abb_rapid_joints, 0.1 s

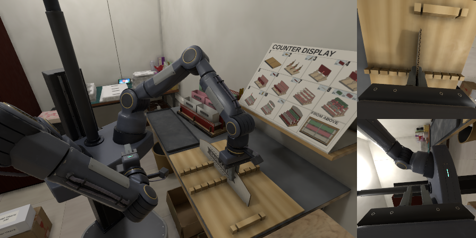R joints 0 59 13 97 29 97 131, 278 2 190, -89 45 0, 0 0 -100, 22. L joints 15 50 18 79 -40 59 -7, 563 248 62, 0 0 -100, -45 -89 0, 3. Torso joints 592. Base. Camera 759 -250 585, -60 64 -47, 74 67 -4
T_ROB_R: MoveAbsJ [0.2,58.9,13.5,96.7,29.4,96.9,130.5], vmax, fine, tool0;
T_ROB_R: g_MoveTo 22.3;
T_ROB_L: MoveAbsJ [15.1,49.5,18.3,78.7,-40.3,59.1,-6.6], vmax, fine, tool0;
T_ROB_L: g_MoveTo 3.2;
Set_torso [592.1];
Set_base [0.0,0.0,0.0];

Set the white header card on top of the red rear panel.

T_ROB_L: MoveAbsJ [14.5,46.5,19.2,77.9,-38.6,62.8,-7.7], vmax, fine, tool0;
T_ROB_L: g_MoveTo 0.1;
Set_base [0.0,0.1,0.0];
